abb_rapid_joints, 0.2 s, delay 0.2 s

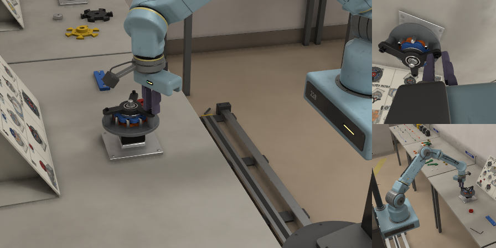R joints -26 51 -34 85 14 64 115, 644 64 117, -1 0 -100, -52 85 0, 14. Torso joints 530. Base. Camera 921 1212 743, -26 -83 -49, -96 29 2
MoveAbsJ [-26.0,50.9,-33.7,84.8,14.3,63.8,114.7], vmax, fine, tool0;
g_MoveTo 14.3;
Set_torso [530.1];
Set_base [0.0,0.0,0.0];

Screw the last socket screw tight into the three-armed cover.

MoveAbsJ [-20.8,49.0,-24.3,84.1,6.4,60.9,87.9], vmax, fine, tool0;
